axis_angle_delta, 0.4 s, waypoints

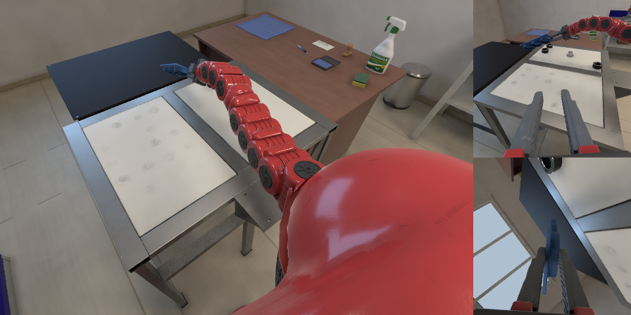R 896 -419 187, 90 -8 -43, -29 63 -72, 20. L 673 200 303, 31 -88 -35, -93 -36 9, 27. Camera 145 -48 666, 50 -40 -77, -62 -78 0

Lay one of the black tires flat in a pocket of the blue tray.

right position: -3.9 -11.7 -1.5; rotation: -0.96 0.26 -0.11 33.4; gripper: 0.0
left position: 0.0 0.0 0.0
